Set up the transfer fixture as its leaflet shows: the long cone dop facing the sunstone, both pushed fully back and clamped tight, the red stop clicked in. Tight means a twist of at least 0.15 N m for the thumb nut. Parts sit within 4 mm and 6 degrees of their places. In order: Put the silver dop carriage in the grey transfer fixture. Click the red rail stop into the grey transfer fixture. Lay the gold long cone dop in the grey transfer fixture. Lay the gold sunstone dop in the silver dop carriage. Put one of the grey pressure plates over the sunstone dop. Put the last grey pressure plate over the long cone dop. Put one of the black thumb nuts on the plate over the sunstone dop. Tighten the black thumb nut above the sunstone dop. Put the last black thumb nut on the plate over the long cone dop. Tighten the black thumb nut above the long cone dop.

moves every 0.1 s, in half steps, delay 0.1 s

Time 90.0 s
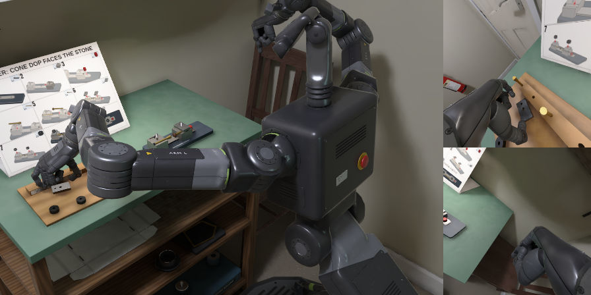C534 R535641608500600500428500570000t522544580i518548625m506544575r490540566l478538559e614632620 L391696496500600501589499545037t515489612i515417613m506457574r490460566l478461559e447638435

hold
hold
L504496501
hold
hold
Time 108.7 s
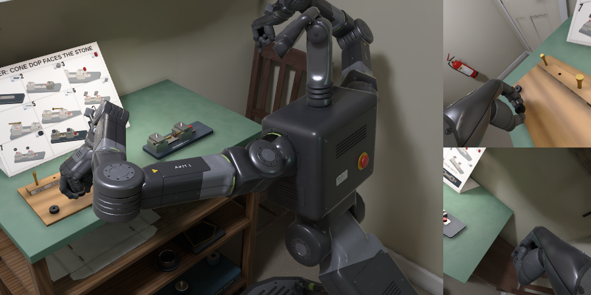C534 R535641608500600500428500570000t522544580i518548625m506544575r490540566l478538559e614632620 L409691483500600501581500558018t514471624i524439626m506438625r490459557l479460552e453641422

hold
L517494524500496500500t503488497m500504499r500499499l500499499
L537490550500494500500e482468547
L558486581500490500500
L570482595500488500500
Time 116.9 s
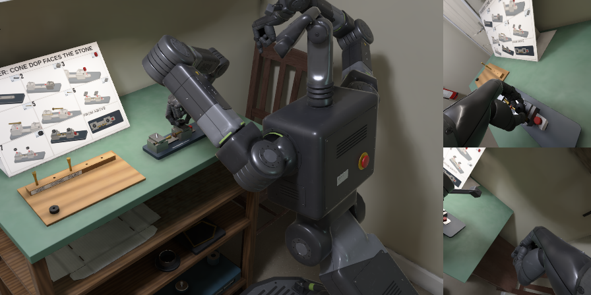C534 R535641609500600500428500570000t522544580i518548625m506544575r490540566l478538559e614632620 L470685566500600501599499515017t515471624i525439626m506439625r490457556l478458551e470608503

L501498498501612498500e448508412
L501498498501610498500e448516409
L501500498500612500500e448528406
L503500497502612501500e451538408
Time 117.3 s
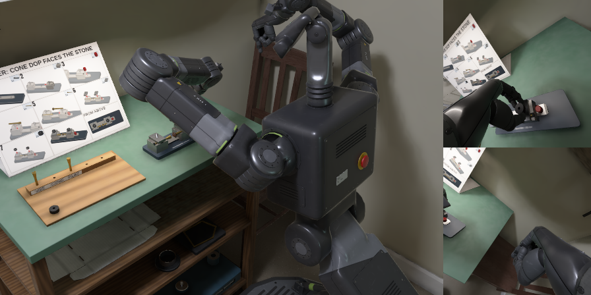C534 R535641609500600500428500570000t522544580i518548625m506544575r490540566l478538559e614632620 L471685567501600500583499444017t515471624i525439626m506439625r490457556l478458551e459610487

L501500496503608500500e457544416
L501500496501600498500
L500500497500592500500
L501500498500588500500i497512496
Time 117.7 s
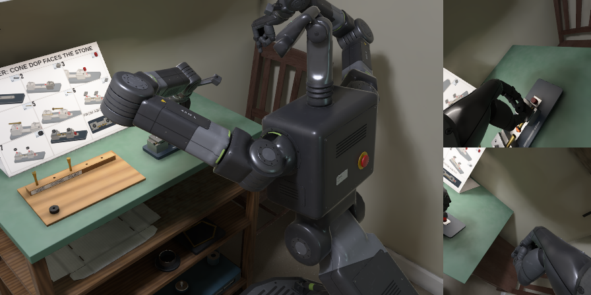C534 R535641609500600500428500570000t522544580i518548625m506544575r490540566l478538559e615632620 L471685567501600500527500404017t516470624i525438626m506439625r490457556l478458551e451617471

L501500498500584500500e470576483
L501500498500586497500e467606499
L500500497498590499500e469624519
L501500496498598499500e483610540
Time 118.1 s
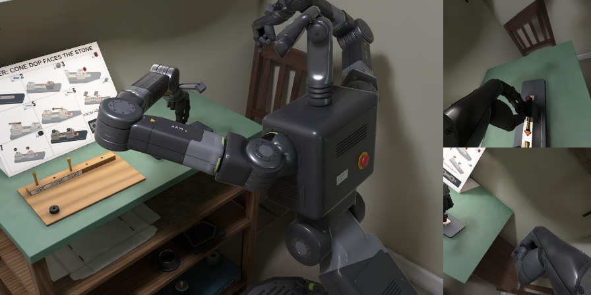C534 R535641609500600500428500570000t522544580i518548625m506544575r490540566l478538559e615632620 L472685567500600499470499405017t516470624i524438626m506439625r490457556l478458551e445631468

L503500497500606500500
L503498497500612500500
L504498495500614500500t501485496
L503498497500592500500e520510580
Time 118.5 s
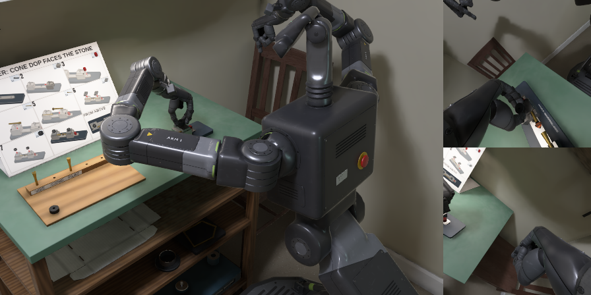C534 R535641609500600500428500570000t522544580i518548625m506544575r490540566l478538559e614632620 L472685566500600499416499446017t516470624i524438626m506439625r490457556l478458551e443648477

L503498497500552500500
hold
hold
L501498498500500500500
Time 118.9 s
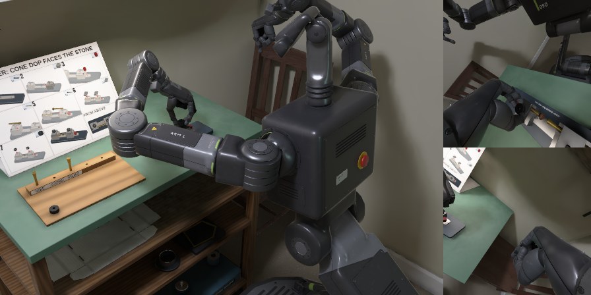C534 R535641609500600500428500570000t522544580i518548625m506544575r490540566l478538559e614632620 L472685565500600499403500475017t515471625i524439626m506439625r490457556l478458551e446649487

L501498498
hold
Lt501488497i498508498m500502500
L500498497500496500500t500496499i499503499m500501500
L500498497500490500500t500501500i500499500m500499500
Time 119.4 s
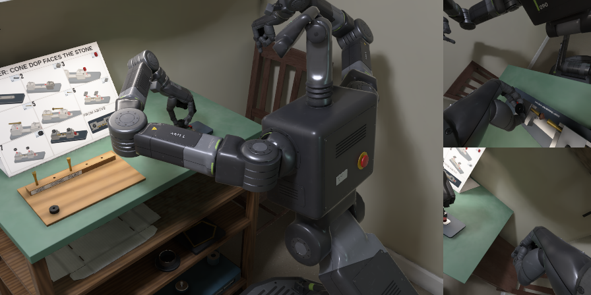C534 R535641609500600500428500570000t522544580i518548625m506544575r490540566l478538559e614632620 L472685565500600499403500475018t515471625i524439626m506439625r490457556l478458551e446649488

L500500497500474500500t500501500i500499500
L500500497500454500500t500502500i500498500m500498500
L500498497499424502500t501502500i500498500m500497500e485486436
L500498497499398502500t501505500i500493500m500494500r500501501l500501501e485472421
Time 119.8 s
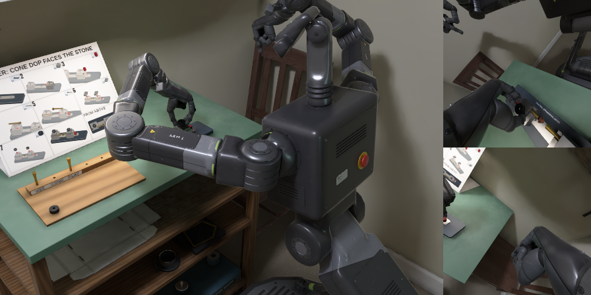C534 R535641609500600500428500570000t522544580i518548625m506544575r490540566l478538559e614632620 L472685566500600499411499455022t514474625i524437626m506437625r490457556l478458551e445649484

L501496496502390501500t500505500i500491499m500492500r500503503l500500503e492454421
L503496497503396500500t500503500i500493499r500502506l500501504e499448438
L503494497503402500500l501502506e506442458
L503500497501404498500m501499500r500500503e508450481
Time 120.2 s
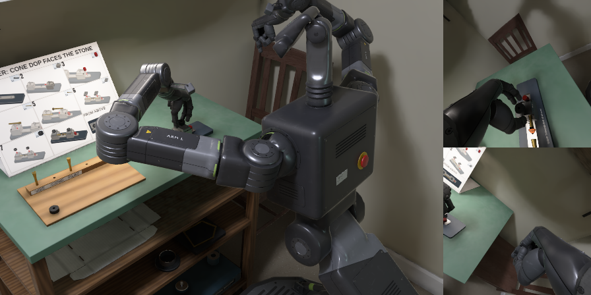C534 R535641608500600500428500570000t522544580i518548625m506544575r490540566l478538559e614632620 L472685566500600499460499408035t515479625i524428625m506429625r490460561l478459554e443641470

L501500498501406498500r500500502l500500502e511450499
L503498500500406500500i500501500r500500502l500500502e516444518
L503498500502406501500r500500502e519444536
L501496498502402501500r500500502e523452555
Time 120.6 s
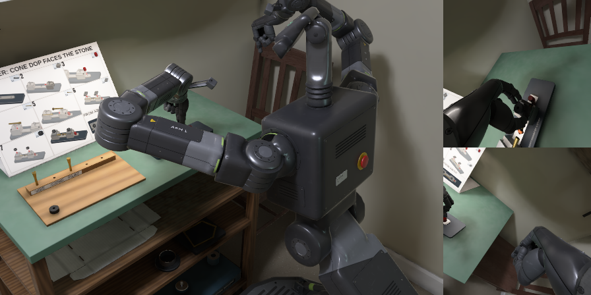C534 R535641609500600500428500570000t522544580i518548625m506544575r490540566l478538559e614633620 L472686566501600499521499402036t515479625i524428625m507429625r490460564l478460559e445631468

L500496500500392500500r500500502l501501501e529456578
L500498500500382500500e537460597
L500498500500376500500e545468609
L501498498499376502500e550478610
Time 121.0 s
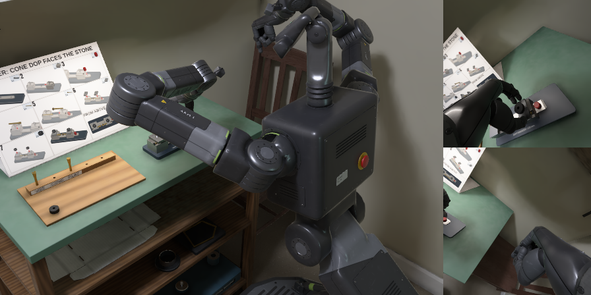C534 R535641609500600500428500570000t522544580i518548625m506544575r490540566l478538559e614632620 L471685567501600501581499441035t515479625i524428625m507429625r490460566l479461560e450622481

L501498498497376500500e551492606
L501498498498374499500e551502598
L503502497498376499500e557496588
L501502496498376499500e566482577
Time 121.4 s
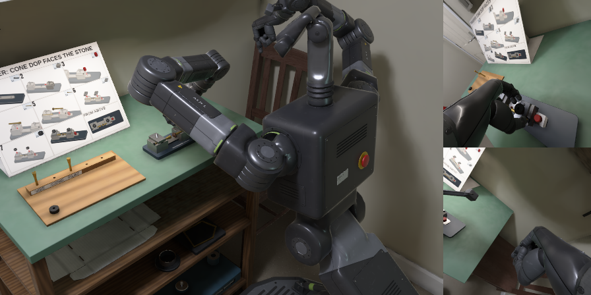C534 R535642609500600500428500570000t522544580i518548625m506544575r490540566l478538559e614632620 L470685567500600502598499520035t515479625i524428625m507429625r490460566l479461560e460620500

L501498496498376499500e568476565
L503496497500390500500e550494553
L503494497500432500500e526504531
hold
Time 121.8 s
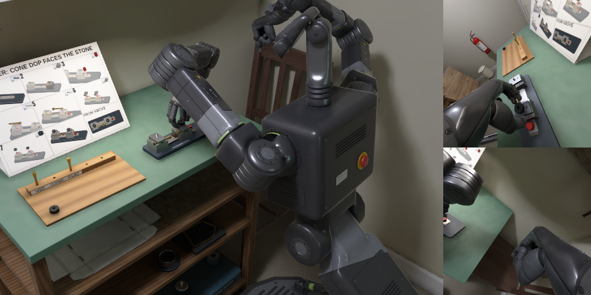C534 R535641609500600500428500570000t522544580i518548625m506544575r490540566l478538559e614632620 L470685566499600501557499582035t515479625i524428625m507429625r490460566l479461560e472616513

hold
L498496499500500500500
hold
hold
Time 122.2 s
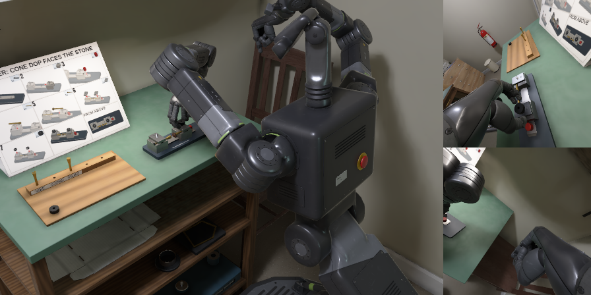C534 R535641609500600500428500570000t522544580i518548625m506544575r490540566l478538559e614633620 L470685566499600501552500585035t515479625i524428625m507429625r490460566l479461560e472617514

Lt500498500m500501500
Lt500494500i500504500m500505500
Lt500494500
Lt500494500i500504500m500505500
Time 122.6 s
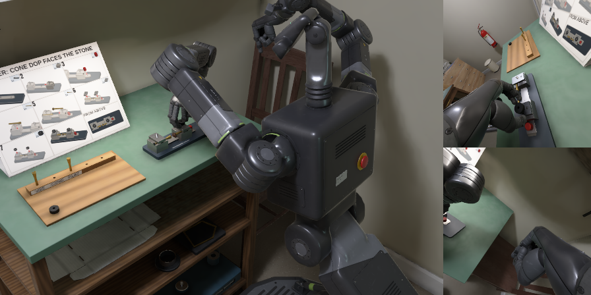C534 R535641609500600500428500570000t522544580i518548625m506544575r490540566l478538559e614633620 L470686566499600501552500585029t515475625i524431625m507432625r490460566l479461560e473617514

Lt500495500i500504500m500505500
Lt500495500i500504500m500505500
Lt500500499i500505500m500502500
Li500505500m500500499
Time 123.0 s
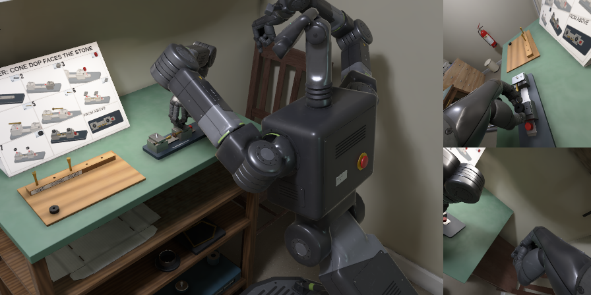C534 R535641609500600500428500570000t522544580i518548625m506544575r490540566l478538559e614633620 L470685566499600501553500585020t515471625i524435625m507436626r490460566l479461560e473617514

Lt500496499i499500500m500502499
Lt501489498i499501499m499504499r500500499l500500498
Lt501486497i499503499m499506499r500500497l501500497
L500498497500512500500i499504499m500506498
